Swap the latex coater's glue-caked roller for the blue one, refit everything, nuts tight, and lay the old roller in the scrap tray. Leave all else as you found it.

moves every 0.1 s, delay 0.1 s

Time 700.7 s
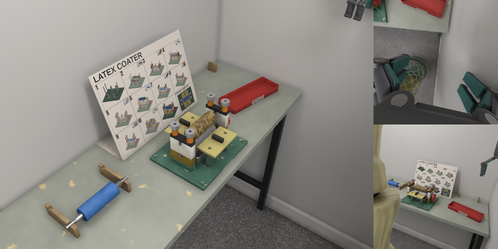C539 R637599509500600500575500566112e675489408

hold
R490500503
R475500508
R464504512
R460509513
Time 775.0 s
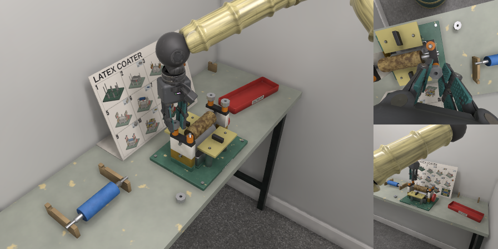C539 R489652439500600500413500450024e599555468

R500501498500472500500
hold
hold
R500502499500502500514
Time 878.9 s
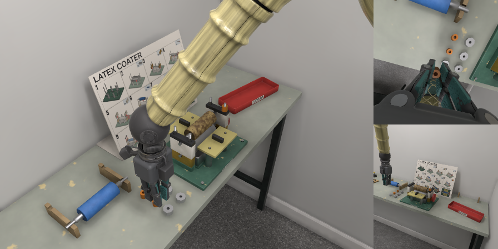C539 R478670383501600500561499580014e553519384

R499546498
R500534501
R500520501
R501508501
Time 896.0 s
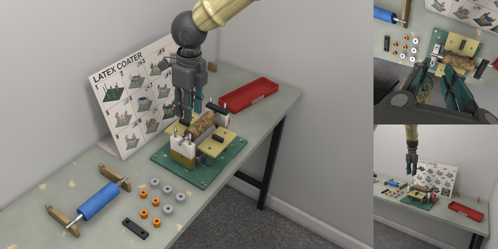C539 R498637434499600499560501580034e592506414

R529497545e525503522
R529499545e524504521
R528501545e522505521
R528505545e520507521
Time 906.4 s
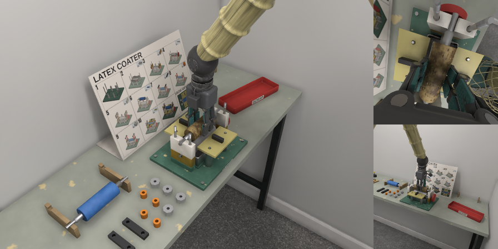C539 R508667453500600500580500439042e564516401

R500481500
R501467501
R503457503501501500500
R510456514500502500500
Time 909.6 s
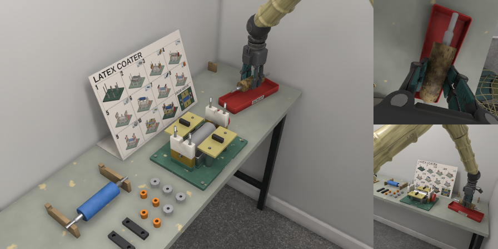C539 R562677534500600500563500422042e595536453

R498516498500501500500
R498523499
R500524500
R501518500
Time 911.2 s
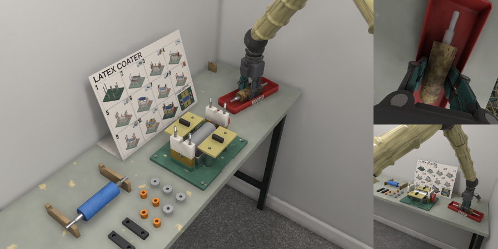C539 R561690534500600500562500422049e592544458

R500470499
R499457498e508475484
R496449494e507471479
R490448488500499499500e504470475
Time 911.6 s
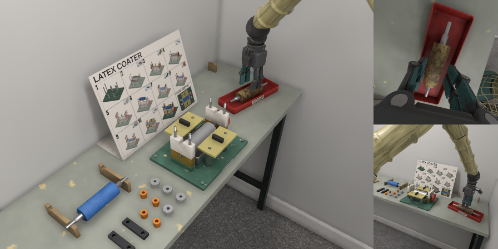C539 R561678534500600500562500422049e594537454

R482452480500498499500e498471471
R475459472500498500500
R470466466500498500500
R468472463
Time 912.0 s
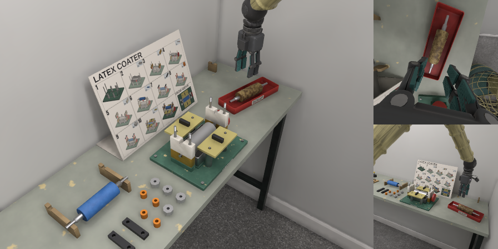C539 R554658526500600500564501423049e594524441

R465479461499498499500
R463483460499498500500
R463486459500498500500
R463488458500498500500e485489473
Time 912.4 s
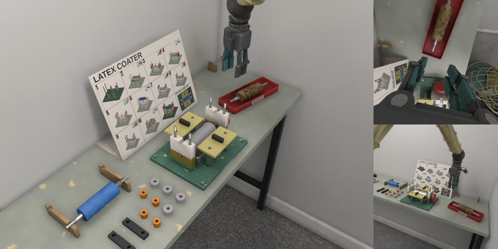C539 R537648508500600500566500425049e587516427

R462490457499498500500
R462492458499498500500
R462495458499498500500
R462495458500498500500
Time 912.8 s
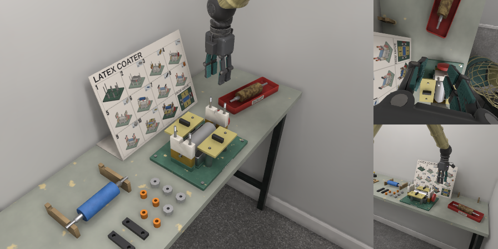C539 R521644490501600500569500427049e579512415

R463495458500498501500
R463497458
R463498458499498500500e485501477
R462499458
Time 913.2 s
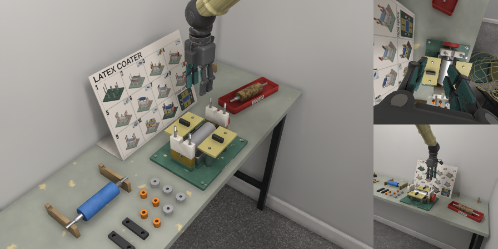C539 R505642471500600500570500429049e571511402

R463500459500498500500
R463500458500498501500
R463500458500498501500
R463501458
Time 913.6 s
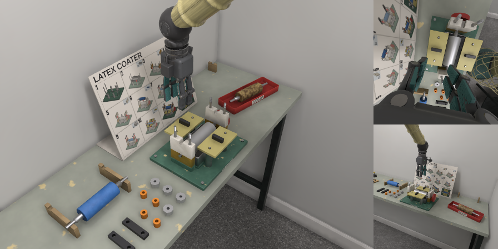C539 R489642453500600500573500431049e563513391

R462503458499498500500
R462503458499498500500
R463504459500498501500e484510480
R463506458500498501500
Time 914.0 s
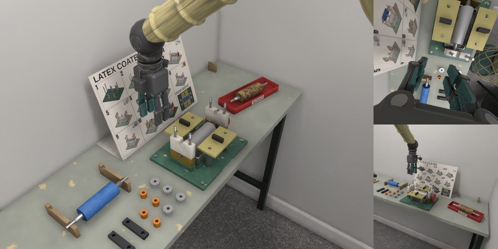C539 R472643435501600500574500433049e554517379

R463507458500498501500
R463509458500498500500
R464512459499498500500
R464514460499498501500e482517492
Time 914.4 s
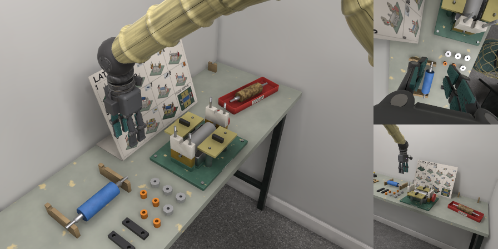C539 R456647417501600501576500435049e546523369

R465519462500498501500e483518499
R466524463500498501500e482521503
R470532465e481525505
R476539472500498501500e479528504
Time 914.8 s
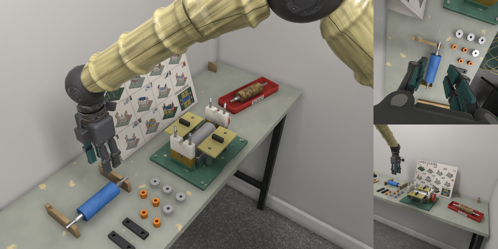C539 R441656400501600500578500437049e538532367

R484540482e483525509
R492534493e488519514
R499522500
R501509500499499501500
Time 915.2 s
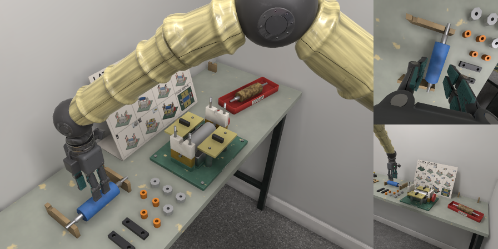C539 R435672394500600500579500439049e530543370

R501501499500499500500
hold
hold
R501516500500500500515
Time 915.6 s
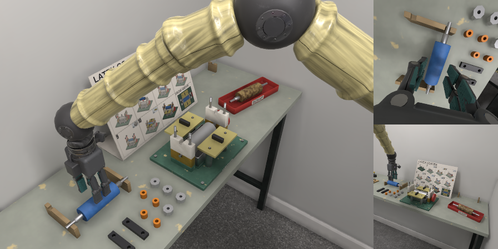C539 R435673393500600500580500439049e529544371

R503531500
R502533499
R500524500
R500511499
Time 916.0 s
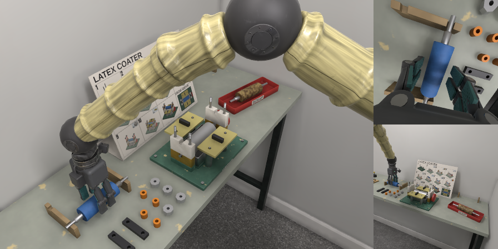C539 R436684393501600500580500439064e526549372

R501503499
hold
hold
R500500500500500500460
R500500500500500500460
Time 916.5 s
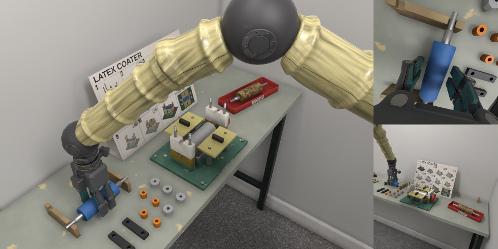C539 R436686393500600500580500439064e525551372

R500500500500500500460
R500500500500500500460
R500500500500500500490
R500500500500500500490
R500495500500500500490
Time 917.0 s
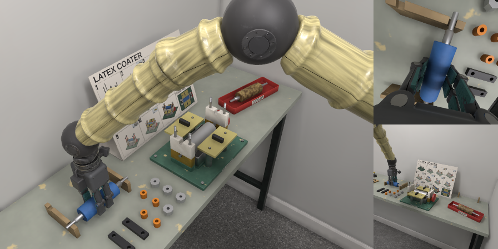C539 R436686393500600500580500439042e525551372

R500487500
R501474500
R503461501
R507451505
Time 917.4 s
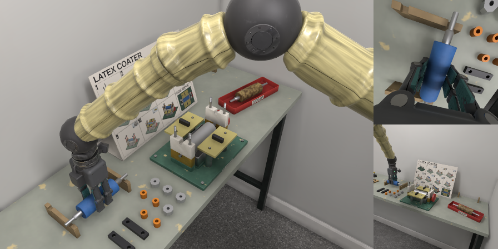C539 R436681393500600500580500439042e527548371

R514449511e523467506
R521453517
R527459522
R532466526
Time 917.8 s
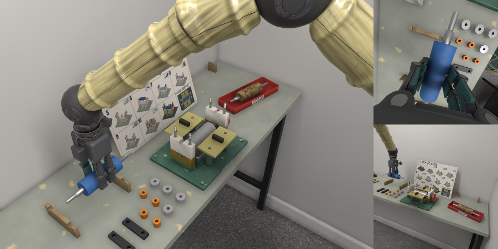C539 R440663397500600500580500439042e537534372

R535472529
R538477532
R540481533
R541485534e529479522
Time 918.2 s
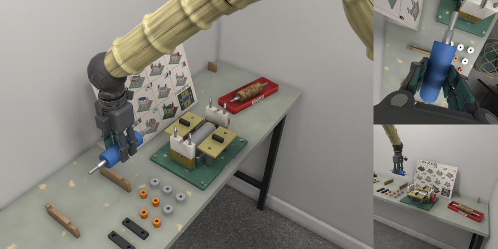C539 R456649410500600500580500440042e549521378

R542488535
R542491535
R541493534
R541494533
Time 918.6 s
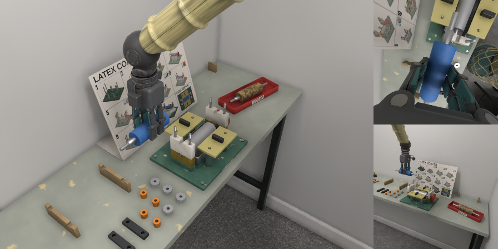C539 R471644423500600500580500440042e562513387

R542496534
R542497534e527490523
R542498534
R539503533
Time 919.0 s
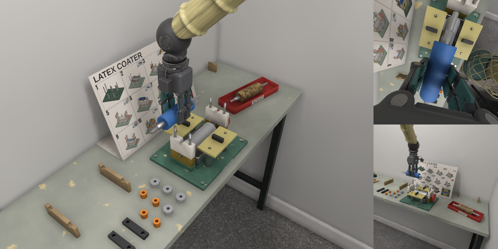C539 R489643438500600500580500440042e573508396

R535512528
R526525521
R515537513
R507538505
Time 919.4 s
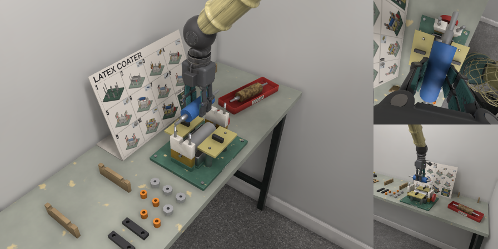C539 R505646451500600500580500440042e580507405

R502529501
R501515499e494508509
R501504499e500503506
Re500501502
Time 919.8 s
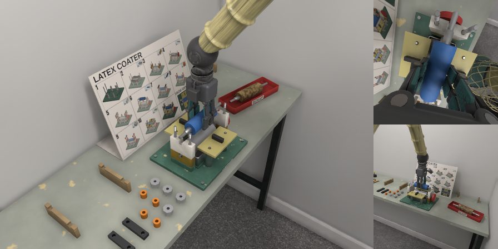C539 R508661454500600500580500439042e574513410

R499499498
hold
R500501499
R500507499
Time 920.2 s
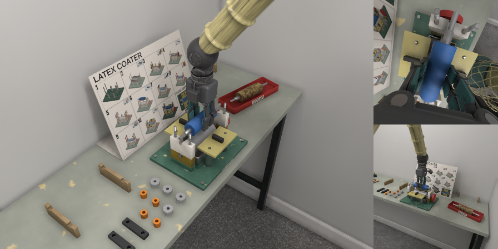C539 R508662453500600500580500439042e574513410

R499512498
R499513499
R500509499
hold
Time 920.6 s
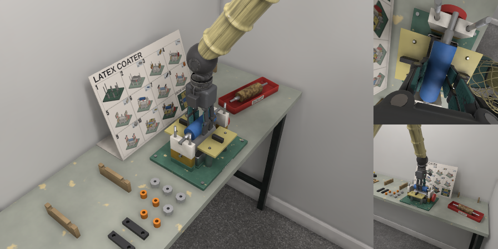C539 R508666453500600500580500439042e571515411

hold
R500502500499500500514
R500502500499500500507
hold
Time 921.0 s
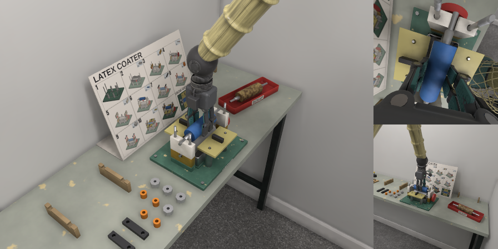C539 R508667453500600500580500440043e571516411

hold
R500496499
R500481499
R500465499
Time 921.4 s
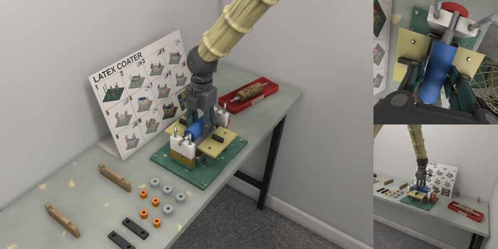C539 R508667453500600500580500440050e571516412

R500457497500496500500
R497459492500491500500
R487471481500486500500e514488491
R479483468500482499500e504494491
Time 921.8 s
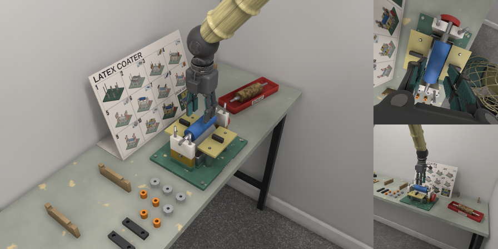C539 R508653452500600500582500443050e580508407

R474493458500480499500
R471497454500479500500
R471500454500479500500
R472501455500480500500e488504492
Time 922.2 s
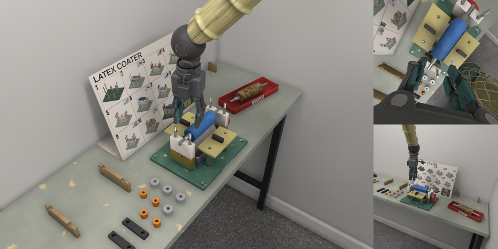C539 R499647437500600500594500467050e578507401

R472502454499480500500e487506493
R472503454499480500500e485507492
R471504453499480500500e483508492
R470505453499479501500e481509492
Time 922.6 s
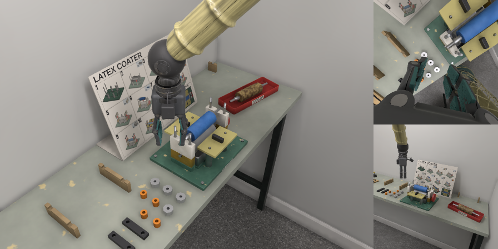C539 R486647418501600500600499497050e572509397

R472507454499479501500e480510491
R472508455500480500500e479512491
R473511455500480500500
R472513456500480501500
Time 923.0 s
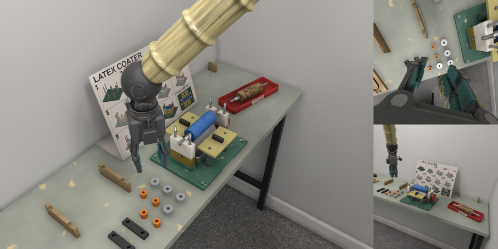C539 R472650395501600500595499532050e563513392

R474517458499480501500
R475522459499480500500
R477529463500480500500
R480536468500480501500e471529497
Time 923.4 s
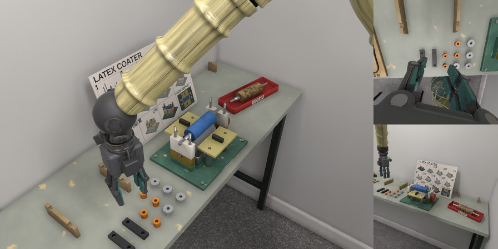C539 R461657377501600500581499559050e551521387

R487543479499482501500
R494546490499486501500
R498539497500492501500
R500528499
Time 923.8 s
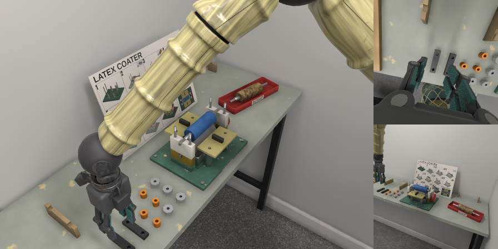C539 R455675367500600500563500578050e539534386

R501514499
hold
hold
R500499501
